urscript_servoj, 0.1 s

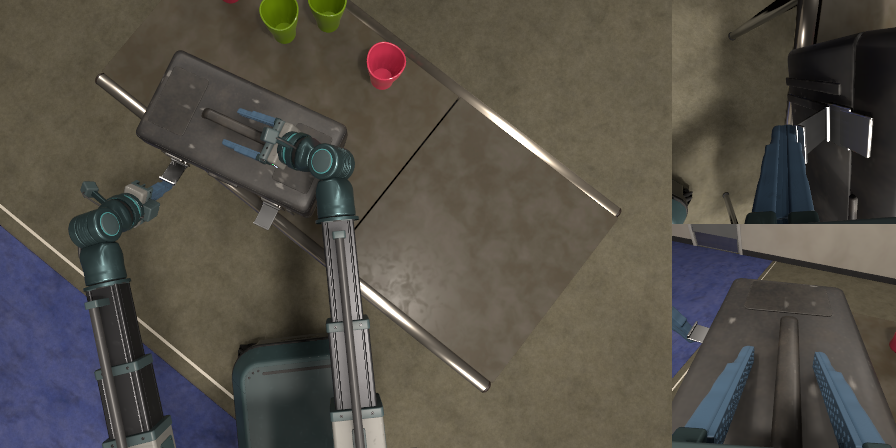R joints 1 122 153 59 -63 105, 838 1 200, 47 75 -46, 85 -53 0, 58. L joints 7 95 117 20 -67 47, 758 183 102, 42 -26 -87, 74 -46 49, 0. Torso joints 581. Camera 563 -171 1178, 6 0 -100, -11 -99 0
servoj([0.0136, 0.122, 0.153, 1.0291, -1.0944, 1.8404]) # right
rq_move(70) # right
servoj([0.1234, 0.095, 0.117, 0.3460, -1.1769, 0.8203]) # left
rq_move(255) # left
set_torso([0.581])

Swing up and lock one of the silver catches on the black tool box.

servoj([0.0129, 0.122, 0.153, 1.0245, -1.0946, 1.8359]) # right
rq_move(198) # right
servoj([0.1434, 0.087, 0.109, 0.4677, -1.0818, 0.7535]) # left
